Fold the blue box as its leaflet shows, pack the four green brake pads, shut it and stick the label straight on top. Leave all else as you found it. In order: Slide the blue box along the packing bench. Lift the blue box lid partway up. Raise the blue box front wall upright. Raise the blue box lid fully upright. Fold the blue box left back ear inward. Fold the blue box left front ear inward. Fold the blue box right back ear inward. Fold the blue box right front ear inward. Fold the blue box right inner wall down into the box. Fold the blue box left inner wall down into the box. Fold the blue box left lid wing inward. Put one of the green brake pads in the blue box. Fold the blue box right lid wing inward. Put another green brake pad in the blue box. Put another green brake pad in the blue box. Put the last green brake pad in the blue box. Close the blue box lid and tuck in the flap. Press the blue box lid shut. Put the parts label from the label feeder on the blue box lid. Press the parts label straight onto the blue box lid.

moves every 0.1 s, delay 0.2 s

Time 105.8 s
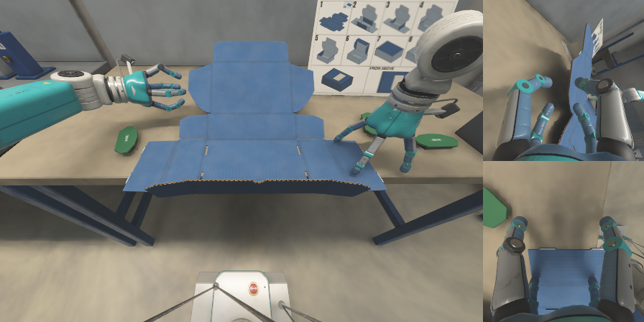C551 R576572316507600500431505428126t500427623i573500623m500572623r428500623e622481278 L455556360585521548507404528049t500531623i531500623m500469623r469500623e407525265 E500550

R500499499 L501498499
R500501499 L507498500
R499502499 L515498500
R499503499 L519498499
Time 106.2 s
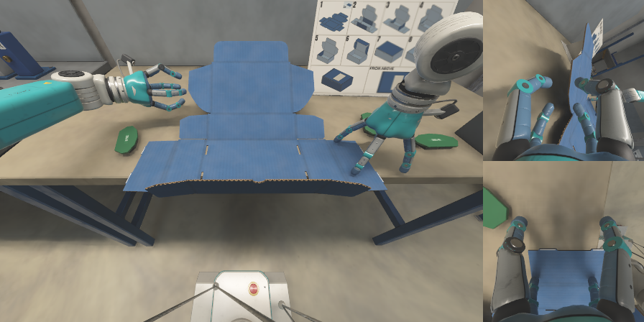C551 R576572316507600500431505428126t500427623i573500623m500572623r428500623e622481278 L455556360585521548507404528049t500531623i531500623m500469623r469500623e407525265 E500550

R500505499 L519498499
R500507499500500499500 L517498499
R499508499 L517498500
R499509498m500499501 L510499500
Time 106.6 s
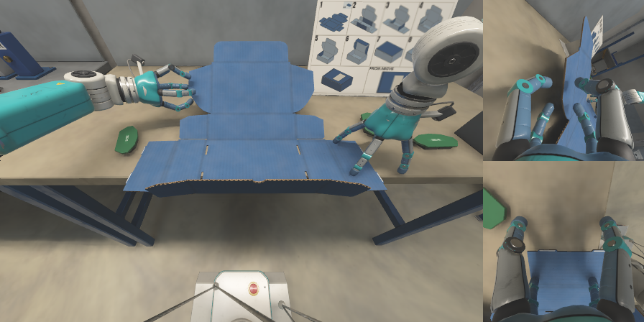C551 R576573316506600501431505428126t500427623i573500623m500573623r427500623e622482278 L462556360585521548507404528049t500531623i531500623m500469623r469500623e410526265 E500550

hold
Rr499500499
Rm500498501 L500499501
hold
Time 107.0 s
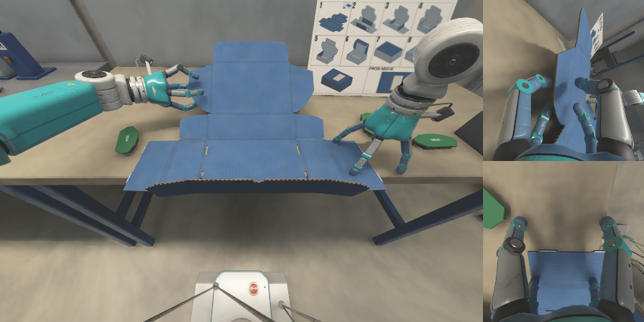C551 R576573316505600501431504427126t500427623i573500623m500574623r428500623e622482278 L467556360585521548508404528049t500531623i531500623m500469623r469500623e412526266 E500550

Rr499500500
hold
Rm500497501
Rm500497502
L500499502
hold
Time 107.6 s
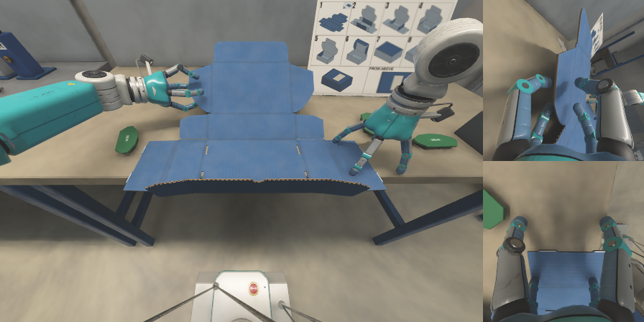C551 R576573316505600501431504427126t500427623i573500623m500574623r427500623e623482278 L467556360585521548507404528049t500531623i531500623m500469623r469500623e412526266 E500550

hold
Rm500496501
hold
L502496497502502502500t500499500i498500500m500503500r501500500
Rr499500500 L505491491506505506500t500492498i488500497m500513496r511500497e495502493
L505487486510507508500t500497500i497500500m500504500r503500500
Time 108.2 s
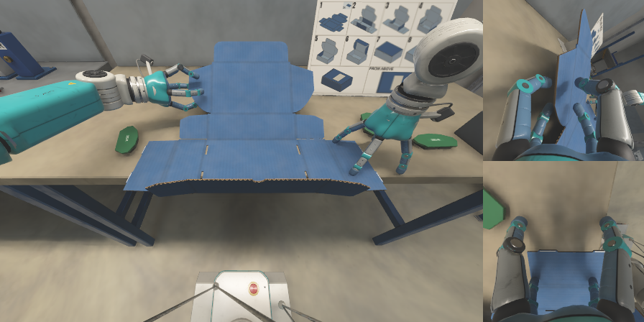C551 R576573316505600501431504428126t500427623i573500623m500574623r427500623e623482278 L467556361585521548507404528049t500531623i531500623m500469623r469500623e413526266 E500550

Rm500495502 L502485485511509507500t500494498i491500497m500509497r509500497
L500485485512509506500t500486495i480500492m500519492r519500492
L500485485512509505500t500482492i475500487m500525487r524500488
L500486484512510505500t500505502i508500503m500491503r492500503
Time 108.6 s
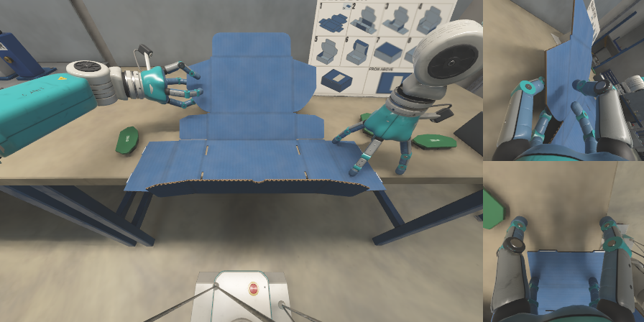C551 R576574316505600501431504428126t500427623i573500623m500574623r427500623e622482278 L469552355588524542519403514037t500526622i525500622m500476622r475500622e409527263 E500550

Rm500495502 L499486484512510504500t500512505i518500507m500481507r484500507
L500488482512510504500t500513506i520500508m500478508r482500508
L500488482512510504500t500505502i508500503m500485504r493500503
Rm500494503 L500489481512510503500i501500500r499500500
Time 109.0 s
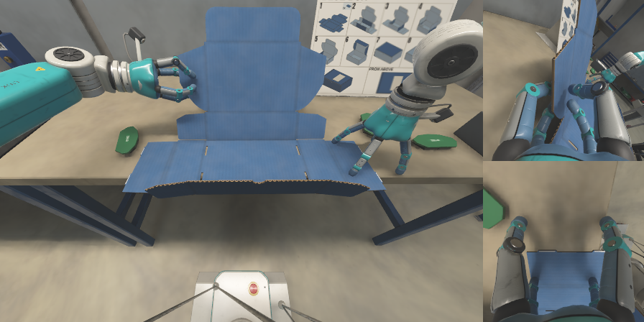C551 R576574316504600500431503427126t500427623i573500623m500573623r427500623e622482278 L469546348591524534528404493029t500522621i520500621m500479621r480500621e404528260 E500550

L501491479512510503500m500501499
L501494478512510503500m500506498
L501494479513509502500m500507498
Rr501500500 L500496478513509502500m500506499
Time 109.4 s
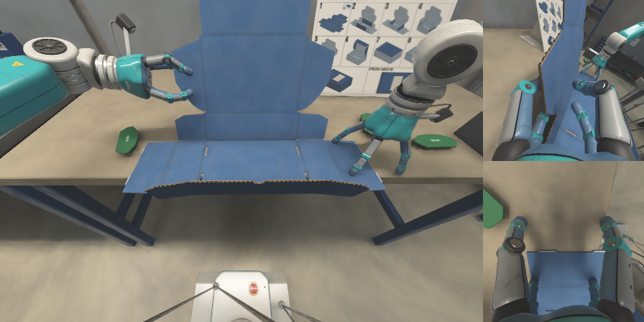C551 R576574316504600500431503427126t500427623i573500623m500573623r427500623e622482278 L469542339594524524530409471047t500527623i528500623m500466625r473500623e400528256 E500550

L500497478513508502500i499500500m500505499
Rr502500501 L500499477512507502500m500505499
Rm500494502 L501500477512506502500
Rr503500502 L501502477513506502500m500504499
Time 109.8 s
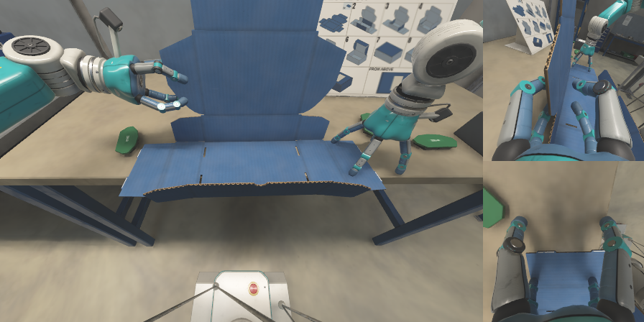C551 R576574316504600500432503427126t500427623i573500623m500573623r426500622e622482278 L469541329596524516529418450042t500527623i527500623m500472623r473500623e397530251 E500550

Rr505500502 L501504478514505501500
L501505478514505501500
Rr507500502 L501507477514504502500
Rr507500503 L500509478514504502500
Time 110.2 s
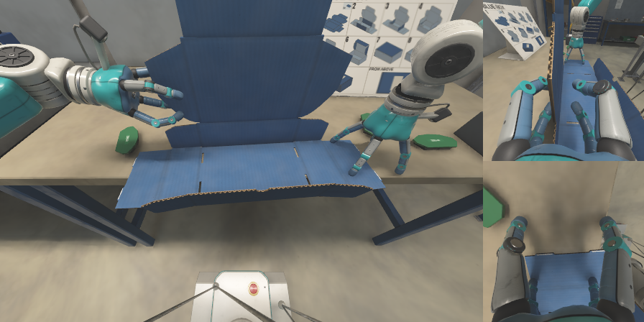C551 R576574316504600499432503427126t500427623i573500623m500573623r424500622e622482278 L469542319596524513526431432040t500527623i527500623m500474623r473500623e395532243 E500550

Rr507500503 L500511479514504502500m500501500
Rr508500503 L500512481514504502500
Rm500493503 L501514482515504501500m500500501e506508480
Rr509500504 L501516484515504501500
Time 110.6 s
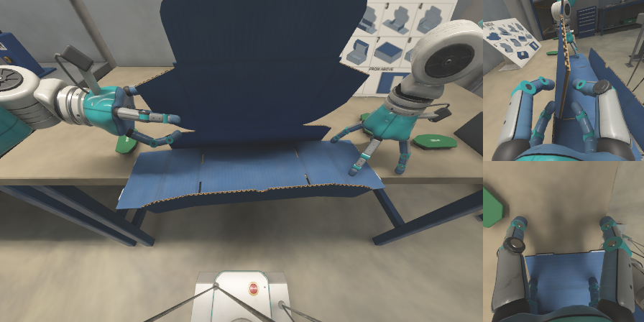C551 R576574316504600499432503427126t500427623i573500623m500573623r424500622e622482278 L469546309596524512523449417039t500527623i527500623m500475623r473500623e394535235 E500550

L501517486515504502500m500499500
Rr509500504 L500514491512503502500
Rm500492503r510500504
Rr510500503
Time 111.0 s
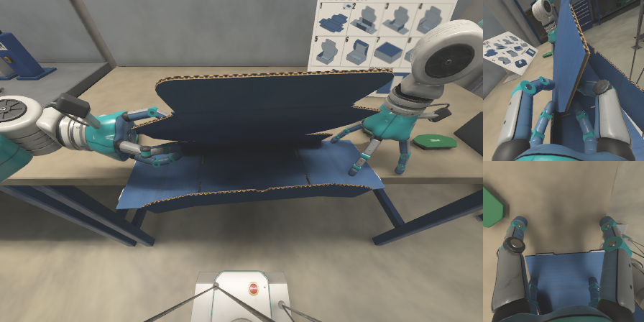C551 R576574316504600500432503427126t500427623i573500623m500573623r425500622e622482279 L470553302596524512519470406039t500527623i527500623m500474623r473500623e397538227 E500550

hold
Rr511500503
L500499500
hold
R501509497 Lt500502500i503500500m500497500r497500500
R501511497r511500504 Lm500496500
R501512497 L502498498r498500500
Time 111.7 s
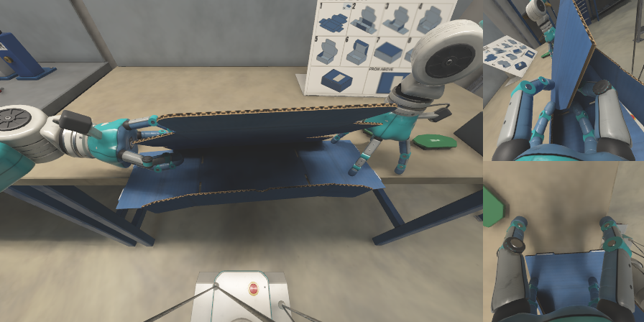C551 R576574316504600500432503427126t500427623i573500623m500573623r427500622e622482278 L470555301596524512518475405040t500527623i527500623m500473623r473500623e397538226 E500550

Rm500491503 L504496495500500501500
R501512497 L506496492500500502500m500499500
L507499489501500501500m500501500
L506504488502501500500m500503500
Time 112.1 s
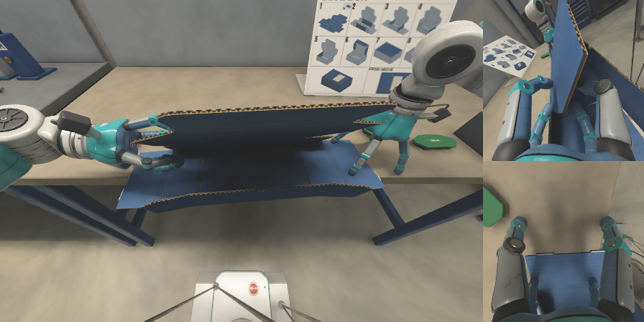C551 R576574317503600500432502427126t500427623i573500623m500574623r427500623e622483278 L471554300596525513519475405048t500529623i529500623m500468623r471500623e397538225 E500550

Rr511500505 L505506488503501500500
Rm500490503 L504508489504501501500m500505499
L503510490504502501500m500506499
Rr512500504 L503511492503502501500m500507499
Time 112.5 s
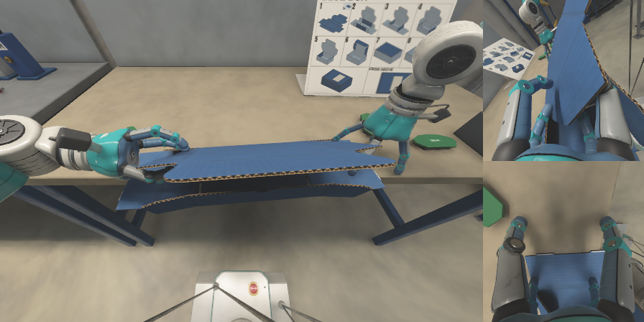C551 R576574317503600500432502427126t500427623i573500623m500573623r427500623e622483278 L473556295596525513519480404049t500529623i529500623m500466624r471500623e397539221 E500550

L503513492501501501500m500508499
Rm500490504 L503513493499501501500m500510499
L502511495497502501500m500511498
Rr513500504 L502509496m500512498
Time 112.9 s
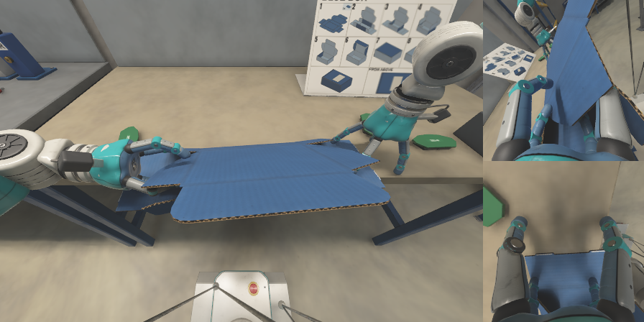C551 R576574317503600501432503427126t500427623i573500623m500573622r426500623e623483278 L473559293596524515518488402051t500529623i529500623m500465624r471500623e398539217 E500550

Lm500514498
Rm500490504 Lm500514498
Lm500515497
Rr513500504 Lm500516497
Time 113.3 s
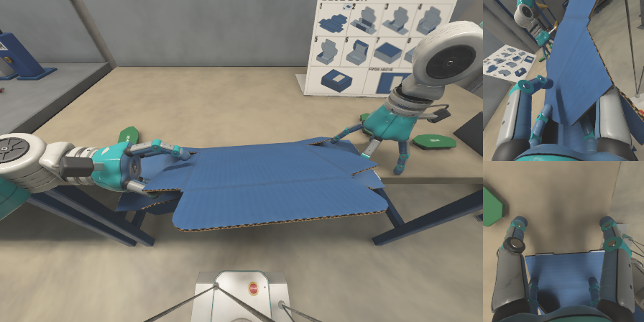C551 R576574317503600500432502427126t500427623i573500623m500573623r426500623e622483278 L473560292596524515518489402051t500529623i529500623m500465624r471500623e399540216 E500550

Rm500489504 Lm500517497
Lm500518496
Rr514500504 Lm500518496
Lm500519495
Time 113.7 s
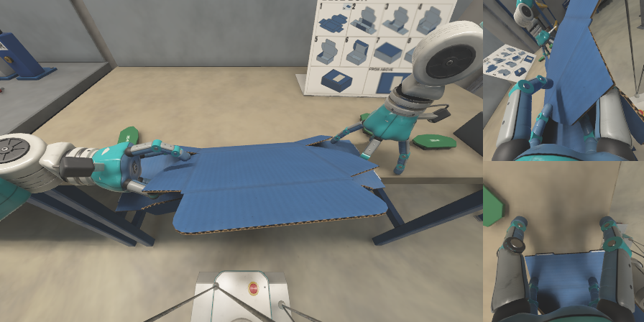C551 R576574317503600500432502427126t500427623i573500623m500573623r426500623e622483278 L473560292596524515518489402050t500530623i529500623m500466624r471500623e399540216 E500550

Lm500519495
Rm500489505 Lm500520494
Lm500521494
hold
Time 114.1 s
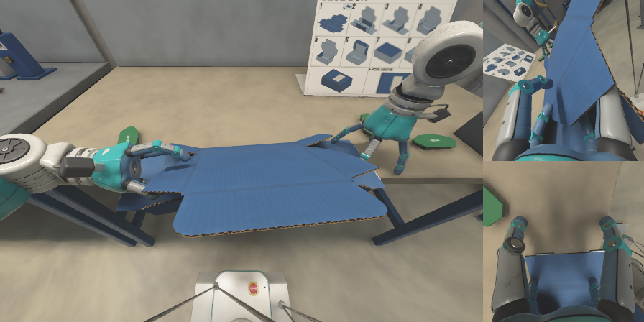C551 R576574317503600500432502427126t500427623i573500623m500573623r426500623e622483278 L473560292596524515518489402050t500530623i529500623m500467624r471500623e399540216 E500550

Rr514500504 Lt500498499m500521494
hold
Rm500489503
Rr514500505
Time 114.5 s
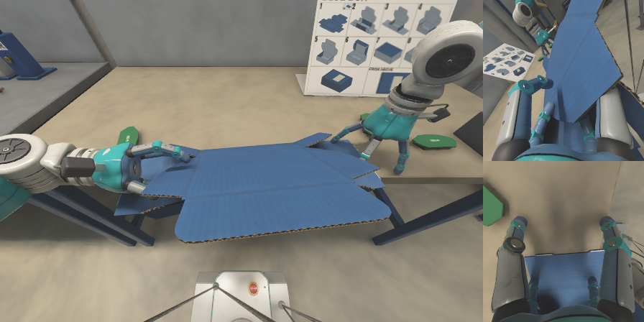C551 R576574317503600500432502426126t500427623i573500623m500573624r427500623e622483278 L473560292596524515518488402044t500529623i529500623m500472623r471500623e399540216 E500550

Lt500499500
Lm500516495
Rr515500505 Lt500499501m500515495
hold
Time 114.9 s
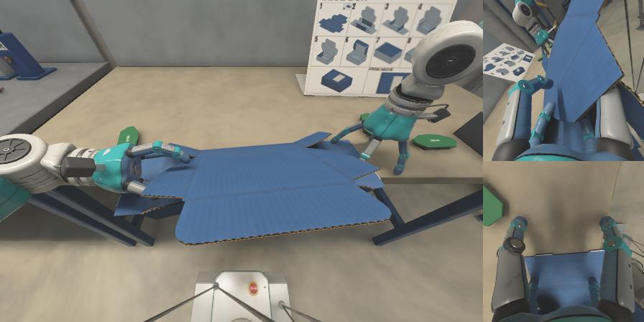C551 R576574317503600500432502427126t500427623i573500623m500573623r427500623e622483278 L473560292596524515518488402043t500529623i529500623m500472623r471500623e399540217 E500550

hold
Rm500488504 Lm500514495
hold
hold
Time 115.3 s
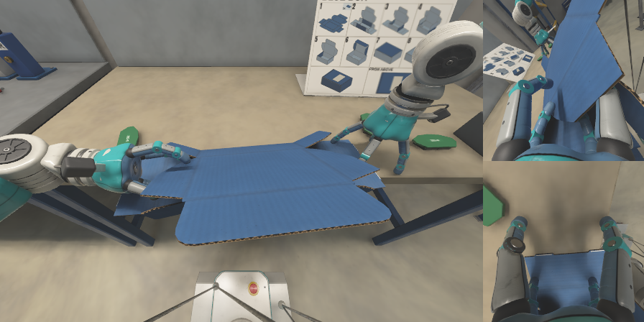C551 R576574317503600500432502427126t500427623i573500623m500573623r427500623e622483278 L473560292596524514518487402043t500529624i529500623m500472623r471500623e399540217 E500550

Lm500513495
hold
Lm500512496
Lt500499499
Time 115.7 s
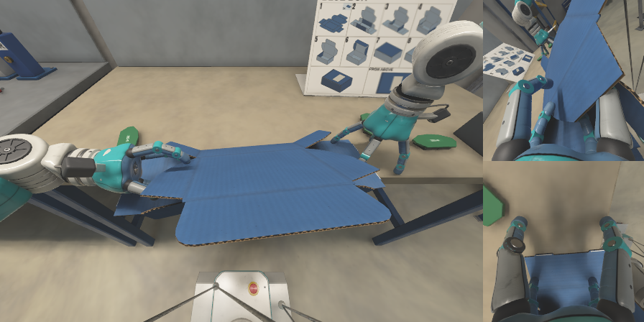C551 R576574317503600500432502427126t500427623i573500623m500573623r427500623e622483278 L473561292596524514518487402043t500529624i529500623m500472623r471500623e399540217 E500550

hold
hold
L502492504494500501500m500511496
Rr516500504 L501481511490499500500
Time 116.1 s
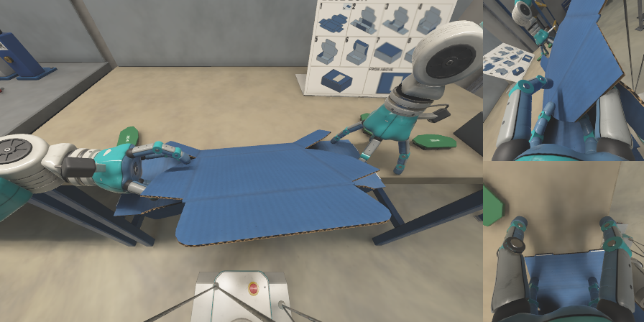C551 R576574317503600500432502427126t500427623i573500623m500573623r427500623e622483278 L473561292596524514518487402043t500529623i529500623m500472623r471500623e399540217 E500550

L500476517489499499500m500508497
L499477519490498499500m500503499
L498481519489497499500t500501500m500499501
Rr516500505 L498485517487496499500m500496502
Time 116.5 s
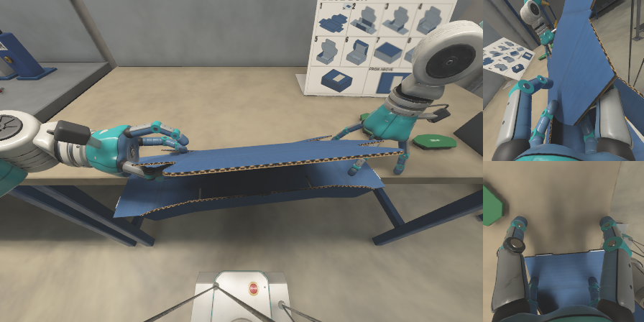C551 R575574317503600500432502426126t500427623i573500623m500573623r427500623e622483278 L473553297596525512519475405034t500528623i529500623m500481620r471500623e397538222 E500550

Rm500487504 L499487517486496498500m500495502
L499487518486496498500m500494502
L498489518486497499500m500494502
L498490519486497499500m500494501
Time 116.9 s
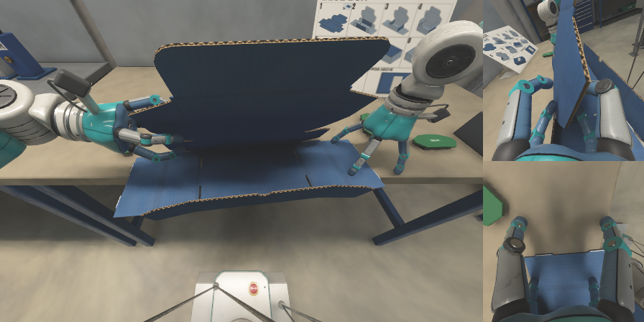C551 R575574317503600500432502427126t500427623i573500623m500573623r427500623e622483278 L472547304596525513523457413038t500529623i529500623m500477622r471500623e395537229 E500550

L499491519486496498500m500496501e504497516
L500492520486496498500
L500494522487496499500
L499496524487496499500
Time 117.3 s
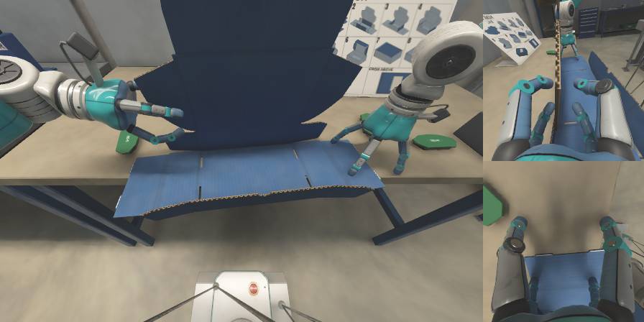C551 R575574317503600500432502427126t500427623i573500623m500573623r427500623e622483278 L471543312596525512526438426045t500529623i529500623m500471623r471500623e395535237 E500550

L499497524486496498500
Rr516500506 L499497523486496498500
L499498523486496499500
L499500521487497499500
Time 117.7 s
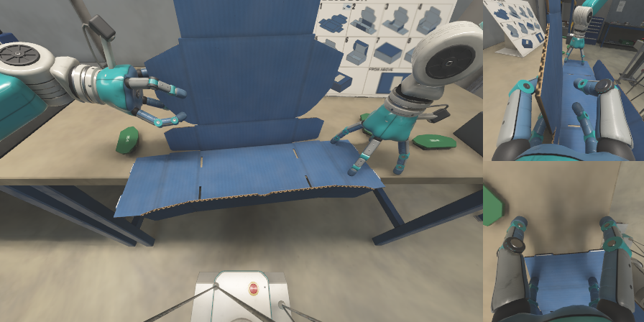C551 R575574317503600500432502427126t500427623i573500623m500573623r427500623e622483278 L470542322596525513528424442045t500529623i529500623m500471623r471500623e397532246 E500550

Rr516500505 L499500513493498499500
L500500505498499500500
Rr516500504
hold
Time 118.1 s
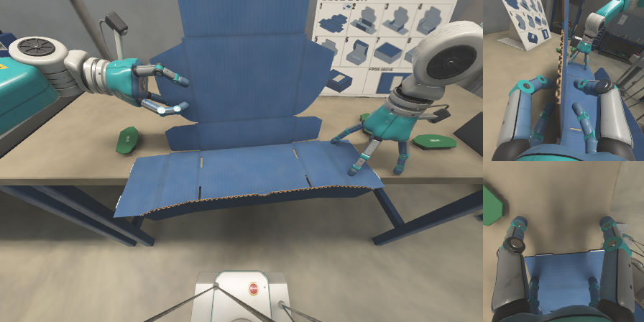C551 R575574317503600501432502427126t500427623i573500623m500573623r427500624e622483278 L470542329596525513528415455045t500529623i529500623m500471623r471500623e399529253 E500550

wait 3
Rm500486505
hold
hold
L485499501500500501500t500509501i509500500m500491500r491500500
L469500501499500502500t500517501i517500500m500482500r482500500
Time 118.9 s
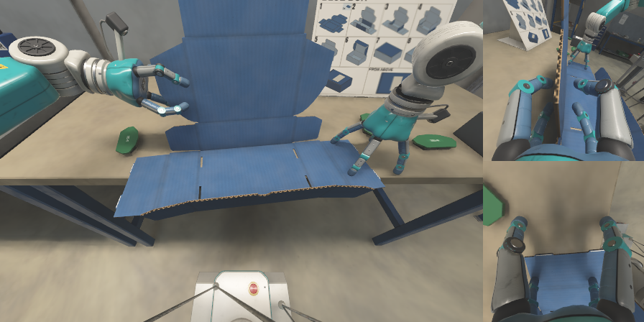C551 R575574317503600500432502427126t500427623i573500623m500573623r427500623e622483278 L470542329596526513529416455045t500529623i529500623m500471623r471500623e399529253 E500550

L463500500499500503500t500524500i524500500m500476500r476500500
R503511497 L464500500500500503500t500525500i527500500m500473500r473500500
R502506497r515500504 L464499501500500503500t500527499i528500499m500472499r472500499
R502501497 L466499501500501503500t500516500i520500499r480500499
